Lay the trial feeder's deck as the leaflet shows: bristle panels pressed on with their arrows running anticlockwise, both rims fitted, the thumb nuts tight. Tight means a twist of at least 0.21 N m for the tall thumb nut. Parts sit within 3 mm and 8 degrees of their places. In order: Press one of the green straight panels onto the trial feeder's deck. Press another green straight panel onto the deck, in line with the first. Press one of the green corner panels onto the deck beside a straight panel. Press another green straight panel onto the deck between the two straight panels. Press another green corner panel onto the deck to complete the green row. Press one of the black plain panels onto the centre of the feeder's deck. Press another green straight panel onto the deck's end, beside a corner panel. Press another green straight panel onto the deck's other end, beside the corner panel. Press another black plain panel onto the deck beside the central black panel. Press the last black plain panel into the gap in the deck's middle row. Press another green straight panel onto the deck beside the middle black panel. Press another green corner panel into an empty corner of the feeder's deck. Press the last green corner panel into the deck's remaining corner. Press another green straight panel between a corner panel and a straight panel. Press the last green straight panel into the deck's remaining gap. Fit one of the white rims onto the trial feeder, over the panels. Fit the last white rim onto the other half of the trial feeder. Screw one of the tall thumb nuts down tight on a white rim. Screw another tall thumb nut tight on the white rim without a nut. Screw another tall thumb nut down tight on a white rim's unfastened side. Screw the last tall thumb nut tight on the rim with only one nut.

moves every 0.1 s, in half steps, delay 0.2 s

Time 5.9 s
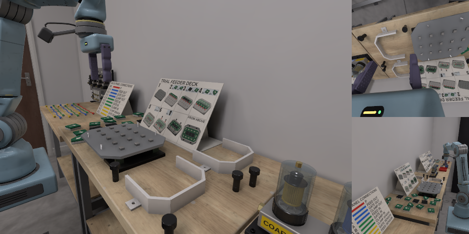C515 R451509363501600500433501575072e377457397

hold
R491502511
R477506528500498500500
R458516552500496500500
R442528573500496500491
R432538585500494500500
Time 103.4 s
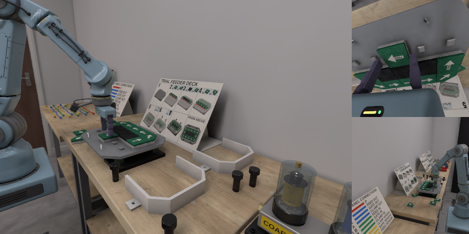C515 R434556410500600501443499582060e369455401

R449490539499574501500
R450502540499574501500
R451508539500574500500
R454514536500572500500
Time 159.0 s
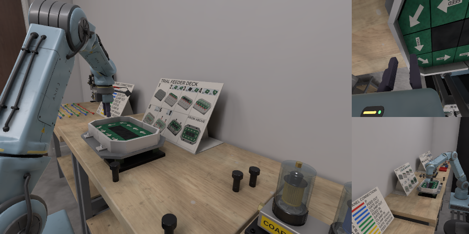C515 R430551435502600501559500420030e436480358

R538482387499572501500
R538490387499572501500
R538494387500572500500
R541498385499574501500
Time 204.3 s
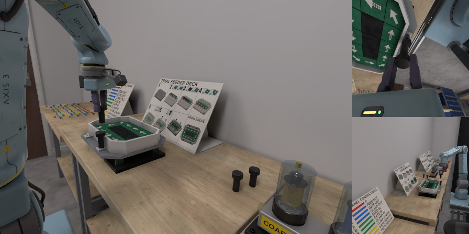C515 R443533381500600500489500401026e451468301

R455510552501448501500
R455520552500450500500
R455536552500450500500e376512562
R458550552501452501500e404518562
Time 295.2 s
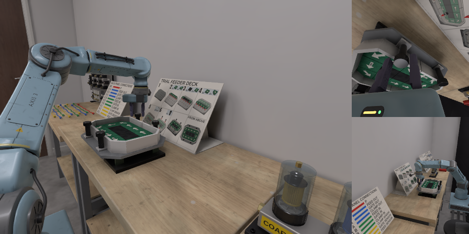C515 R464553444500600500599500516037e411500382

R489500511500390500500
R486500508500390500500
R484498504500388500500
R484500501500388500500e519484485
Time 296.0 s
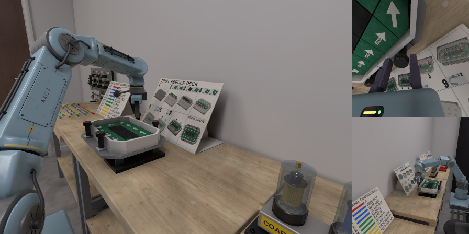C515 R458553447501600500462500593037e424491374

R490500487500390500500
R493498484500390500500
R496500484501388501500
R499500482501388501500
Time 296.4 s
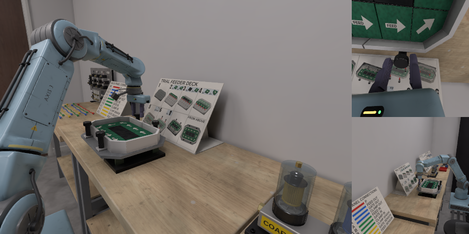C515 R456553445500600500410500543037e428487370

R504500485500392500500
R506498486500392500500
R509500489501396501500e520494486
R511500489501396501500
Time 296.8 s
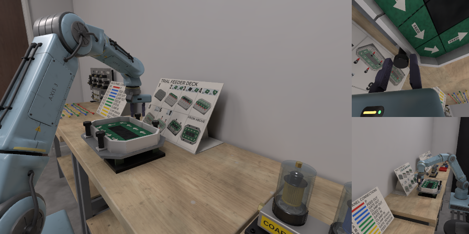C515 R456553441500600500408500461037e434484365

R513500490500396500500
R517500495500398500500
R516500499500398503500
R514500500500400503500
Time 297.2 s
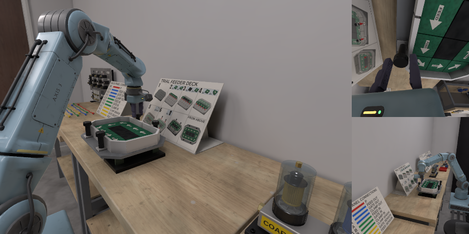C515 R458553439500600500464501407037e439483362

R514500503501404501500
R513500504501414501500
R508500506500438500500
R501500507500466500500
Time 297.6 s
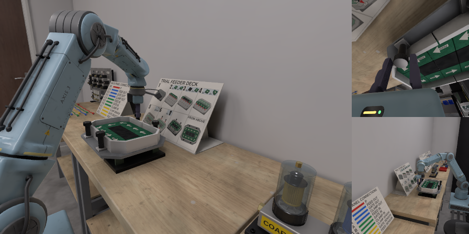C515 R461553439500600500538500408037e446484362

R497500506500486500463
R497500503
R497500503500502500500
R499500501500506500500
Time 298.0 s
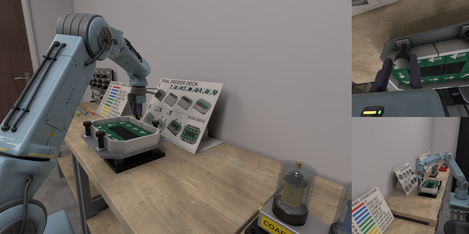C515 R462553440500600500565500424036e448485362

R499500499500522500500e487498501
R494500497500548500500
R493500496500572500500
R492500497499588499500
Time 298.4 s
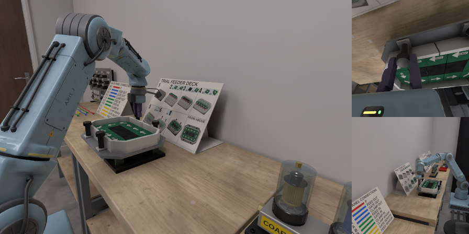C515 R462553440500600500559500419026e447485362

R490500498499596499500
R489500500499602499500
R489500503499604499500
R490500504499604499500
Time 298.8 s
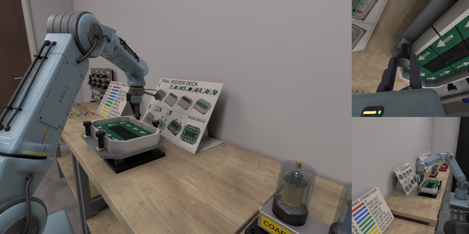C515 R460553440499600501500501400026e442484362

R491500506499604499500
R493500510496606499500e467508518
R496500510496608499500
R497502511499608499500
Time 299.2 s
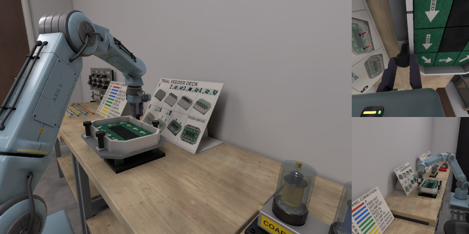C515 R458553441500600501429501430026e437484364

R500502511499612499500
R503502511499612499500
R504502510499612499500
R507502510499610499500e471518522
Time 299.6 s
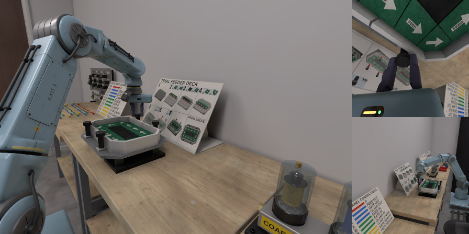C515 R457553443500600501400500505026e431486368

R508502509499612499500e470520524
R510500507497612500500e474520522
R513500504497614500500
R513500502499612499500
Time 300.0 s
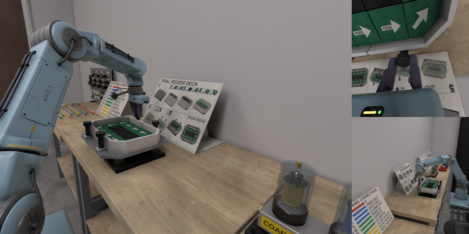C515 R458553446500600501438499578026e425489372

R513500499497612500500
R511500497497612500500
R511500495497610500500
R509500492497612500500e467524521
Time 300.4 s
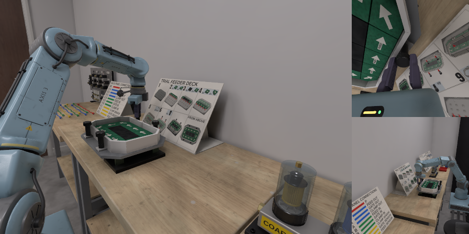C515 R461553446500600501519499598026e421493376

R507500490497610500500e466528522
R506500489497612500500
R503500489499612501500
R500500489500612500500
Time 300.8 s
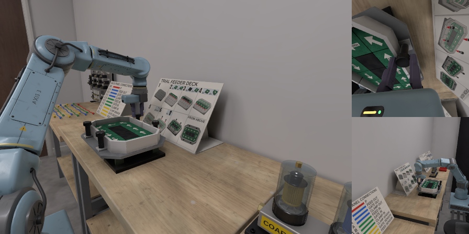C515 R463553445500600500586500551026e414497380

R497500489500612500500
R496500490500612500500
R493500490500610500500e464546526
R493500493500598500500
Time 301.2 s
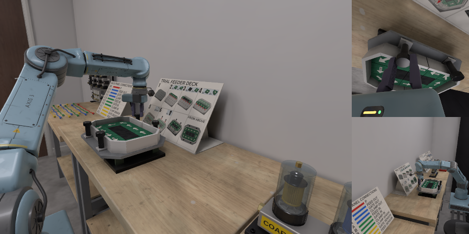C515 R463554441500600500591500458026e404506384

R493500496500582500500
R496500499500550500500
R499498501500520500500
hold
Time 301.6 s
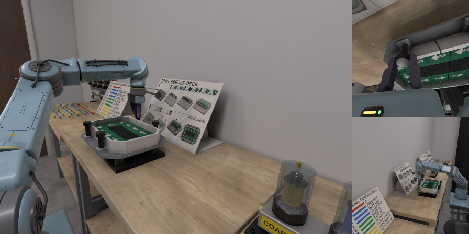C515 R461554440499600500549501413026e399513388

hold
R500498500500498500511
R501498499
R503498497500494500500
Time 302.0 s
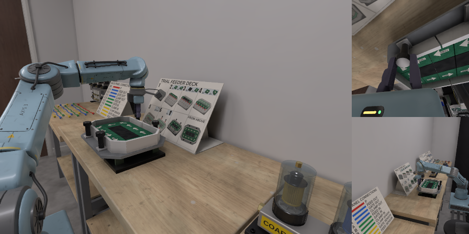C515 R461554440500600500541501409026e399514389

R504500496500486500500
R507502499500464500500
R508502503500438500500
R511502509500414500500
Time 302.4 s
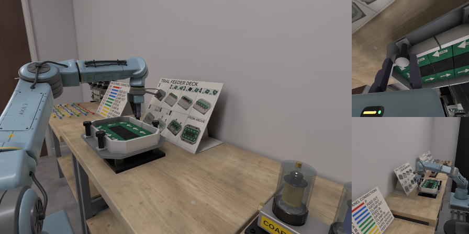C515 R462553439500600500545501411037e399513388

R511500511500398500500
R508498514500390500500
R504500516500390500500
R500500517500390500500
